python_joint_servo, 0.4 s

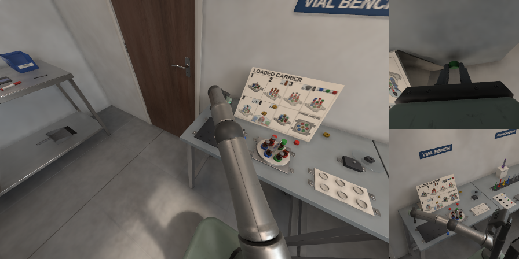R joints -44 65 -22 41 -27 50 71, 776 367 32, 72 -24 -66, 32 95 0, 23. Torso joints 405. Base. Camera 2 191 557, 60 35 -72, 50 -86 0
arm.servo_j([-0.761, 1.127, -0.386, 0.722, -0.463, 0.868, 1.232])
arm.gripper.move(0.023)
torso.move(0.405)
base.move(0.000, 0.000, 0.000)

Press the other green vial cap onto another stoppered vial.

arm.servo_j([-0.831, 0.963, -0.425, 0.864, -0.473, 0.945, 1.269])
arm.gripper.move(0.015)
